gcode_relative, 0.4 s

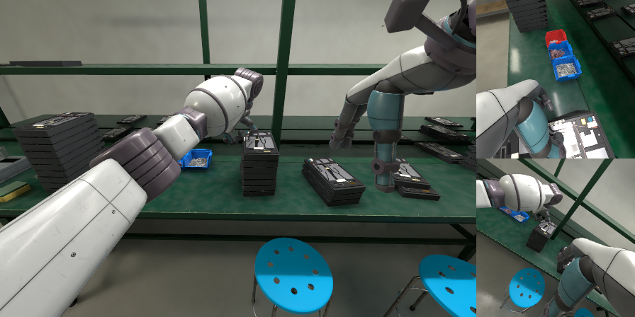R 568 -197 355, 0 0 -100, 100 0 0, 119, tips 21 -13 152, 30 130 154, 6 130 155. L 1039 -7 193, 34 -44 -83, 9 -86 50, 32, tips 23 -22 139, 24 -93 138, 9 -54 92. Camera 269 2 507, 88 2 -47, 2 -100 0

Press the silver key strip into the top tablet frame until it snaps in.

T2 G91 G1 X0.0 Y0.0 Z0.0 A0.0 B0.0 C0.0 S53.0
T2 M100 (thumb) 2.6 10.0 7.8
T2 M100 (index) -1.3 -9.6 12.2
